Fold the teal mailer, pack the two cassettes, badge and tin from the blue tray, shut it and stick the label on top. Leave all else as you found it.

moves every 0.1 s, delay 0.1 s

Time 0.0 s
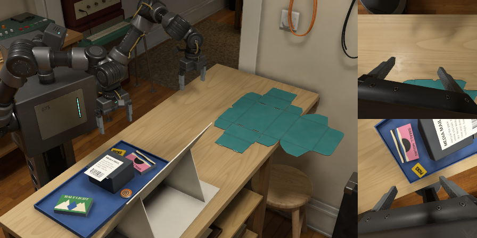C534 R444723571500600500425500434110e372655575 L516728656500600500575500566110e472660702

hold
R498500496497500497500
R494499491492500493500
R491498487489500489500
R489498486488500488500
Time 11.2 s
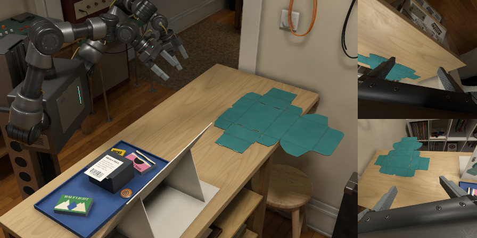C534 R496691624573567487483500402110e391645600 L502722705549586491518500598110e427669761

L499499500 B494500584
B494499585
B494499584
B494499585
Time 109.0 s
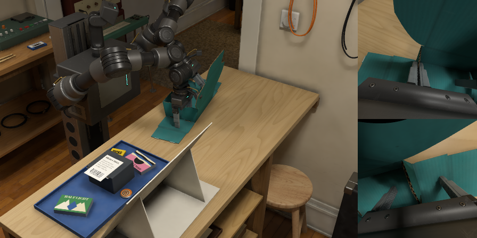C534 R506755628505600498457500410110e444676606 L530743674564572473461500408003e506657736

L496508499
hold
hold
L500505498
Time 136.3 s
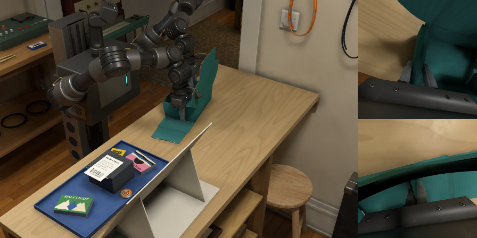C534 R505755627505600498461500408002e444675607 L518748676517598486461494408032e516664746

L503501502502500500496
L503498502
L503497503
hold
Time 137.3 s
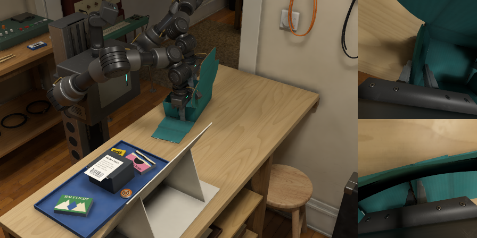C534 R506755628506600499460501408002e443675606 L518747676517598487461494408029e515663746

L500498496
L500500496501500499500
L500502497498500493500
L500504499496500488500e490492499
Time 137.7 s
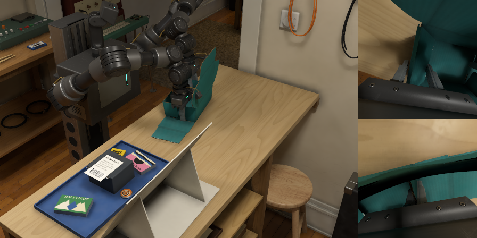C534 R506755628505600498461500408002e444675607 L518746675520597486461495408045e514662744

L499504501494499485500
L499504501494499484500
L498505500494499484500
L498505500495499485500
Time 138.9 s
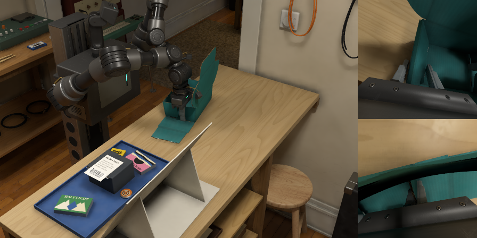C534 R506755628505600498461500408002e443675606 L516749676556578472461495408046e482645731

L501501499500500500500
hold
L502503499e506503501
L502504498
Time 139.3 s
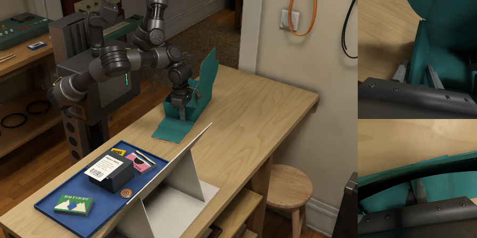C534 R506755628505600498461500408002e444675606 L516749676557577471461495408045e482645731

L503504498e512505500
L505504498
L506503498e516506501
L507502497
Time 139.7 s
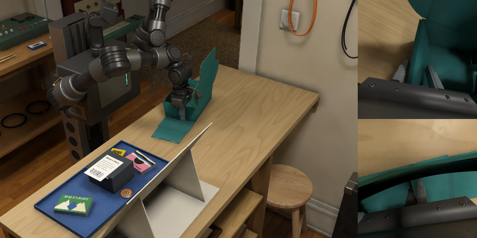C534 R506755628505600498461500408002e444675607 L517750676556577471461495408046e487647731

L508502497e515507501
L507502497
L505501498
hold
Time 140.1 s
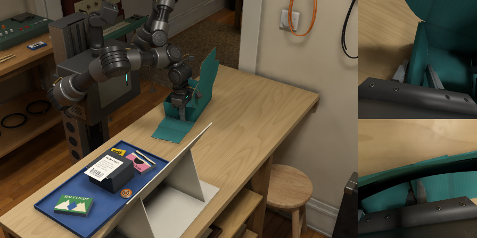C534 R506755628505600498460500408002e443675607 L519750675556578471461495408046e491649732

hold
hold
L504502498e509504501
L505501498
L506502497e513506501
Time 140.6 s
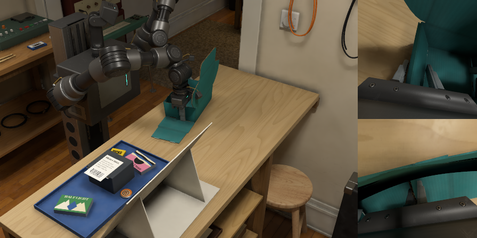C534 R506755628505600498460500408002e443675607 L519750674556578471461495408046e494650732

L506502498
L505502498e509505500
hold
hold
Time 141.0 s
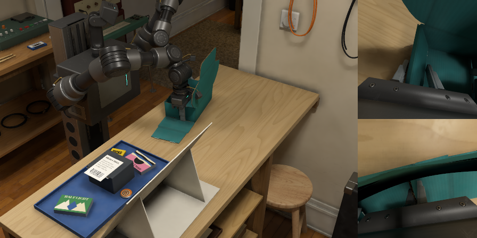C534 R506755628505600498460500408002e444675607 L520750674556578471461495408046e497652733

hold
L503502500500500500493
L504502502500500500486e508504502
L504502504501500500500e512506503
L504503503
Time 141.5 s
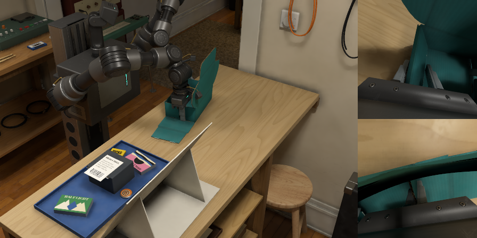C534 R506755628505600498460500408002e444675606 L521750675557578472461495408032e499653733

L503503501501500500497
hold
hold
L503502501500500500495
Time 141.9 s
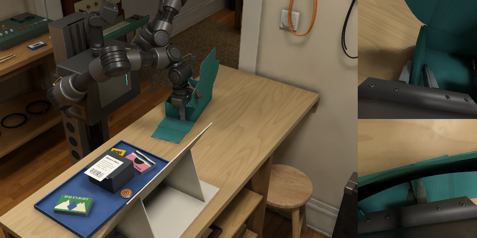C534 R506755628505600498460500408002e444675606 L521750675557578473461496408029e500653733

L503502502501500500488
L503502502501501499500
L502502501501501499491
L503502502502500499491
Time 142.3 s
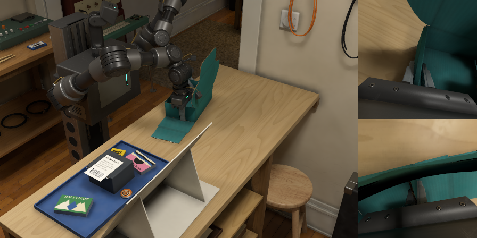C534 R506755628505600498460500408002e444675606 L522750677558577474461498408012e500653733

L502502500502501500495
hold
hold
L502501499500500501514
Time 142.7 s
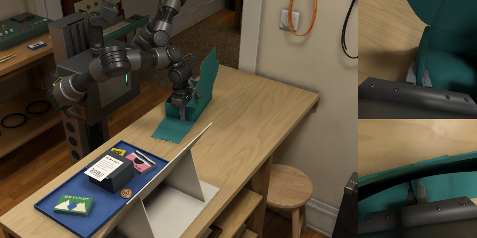C534 R506755628505600498460500408002e444675606 L522750677558577476461500408009e499653733

hold
hold
L501502500500500500487
hold
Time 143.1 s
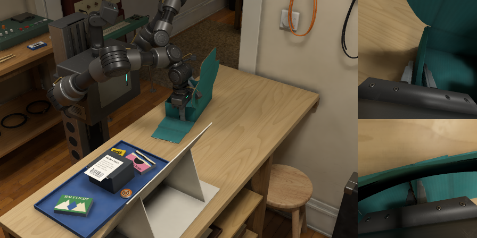C534 R506755628505600498460500408002e444675606 L522750677558578475461500408023e499653733

hold
hold
hold
hold
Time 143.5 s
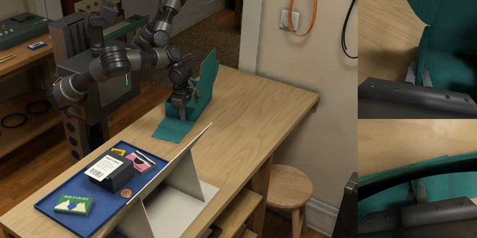C534 R506755628505600498460500408002e444675606 L522750677558577475461500408010e499653733

hold
hold
hold
L502501500500500500497
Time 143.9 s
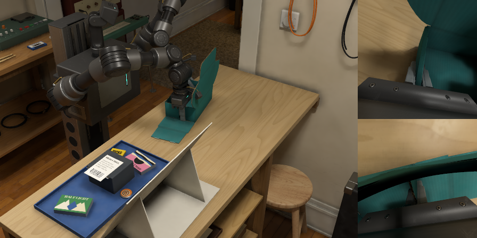C534 R506755628505600498460500408002e444675606 L522750677558578475461500408010e499653733

L502502499500501500497
hold
hold
L502502499
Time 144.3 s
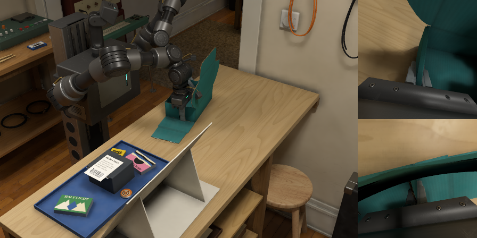C534 R506755628505600498460500408002e444675606 L522750677558577476461500408009e499653733

L502503499
L502504499
L503505499
hold
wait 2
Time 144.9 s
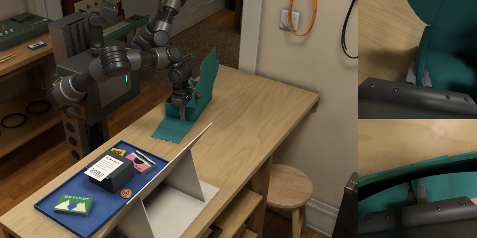C534 R506755628505600498460500408002e444675607 L522750677558577476461500408009e499653733

hold
L503505499501500502500e508506502
L502506499502500505500
L502506499503500508500e519511512
L502507499503501510500
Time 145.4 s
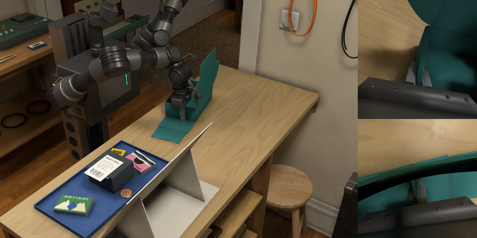C534 R506755628505600498460500408002e444675607 L522750678555580477461501408009e502655735

L501507499503501511500e520512513
L501506499504501510500
L501506499504501510500
L501507499503501510500
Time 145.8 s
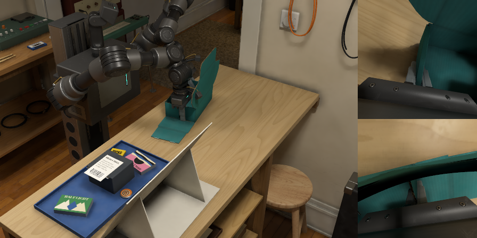C534 R506755628505600498460500408002e444675606 L522751678547586481461501408009e507657738

L502507499502500508500
L502508499
L503509499
L503511499501501503500
hold
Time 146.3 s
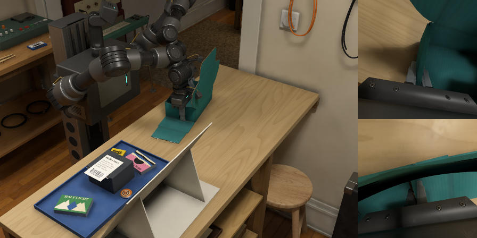C534 R506755628505600498460500408002e444675607 L521751678543589482461500408009e509658740

hold
L504511500
L505511502
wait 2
L505511502501500503505
hold
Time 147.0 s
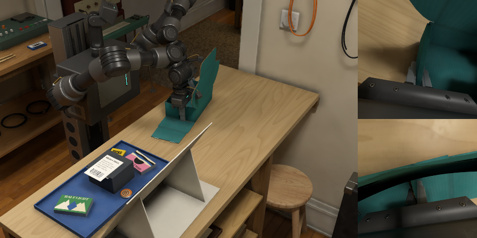C534 R506755628505600498460500408002e444675607 L521751678542589482461500408009e509659740

hold
L505509501
hold
hold
